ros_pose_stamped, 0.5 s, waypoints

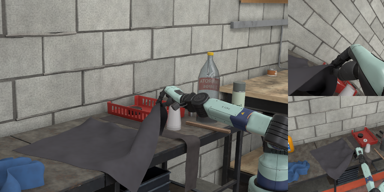R 482 -173 1084, 45 -65 -62, 35 -51 79, 0, tips 16 38 126, 25 51 126, 7 52 127, -10 43 56, -22 41 51. Camera 687 1647 1524, -7 -97 -22, -100 7 2
pose: {position: {x: 0.4824, y: -0.1728, z: 1.0845}, orientation: {x: 0.858, y: 0.268, z: 0.132, w: 0.418}}
gripper: {position: 0.0000}
thumb: {thumb_x: 0.0163, thumb_y: 0.0381, thumb_z: 0.1257}
index: {index_x: 0.0253, index_y: 0.0513, index_z: 0.1261}
middle: {middle_x: 0.0068, middle_y: 0.0517, middle_z: 0.1275}
ring: {ring_x: -0.0100, ring_y: 0.0426, ring_z: 0.0558}
little: {little_x: -0.0217, little_y: 0.0414, little_z: 0.0510}

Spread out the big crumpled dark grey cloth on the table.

pose: {position: {x: 0.4994, y: -0.1837, z: 1.1124}, orientation: {x: 0.863, y: 0.270, z: 0.128, w: 0.407}}
gripper: {position: 0.0001}
thumb: {thumb_x: 0.0208, thumb_y: 0.0824, thumb_z: 0.1006}
index: {index_x: 0.0171, index_y: 0.0298, index_z: 0.1155}
middle: {middle_x: 0.0035, middle_y: 0.0292, middle_z: 0.1127}
ring: {ring_x: -0.0102, ring_y: 0.0429, ring_z: 0.0554}
little: {little_x: -0.0210, little_y: 0.0406, little_z: 0.0514}
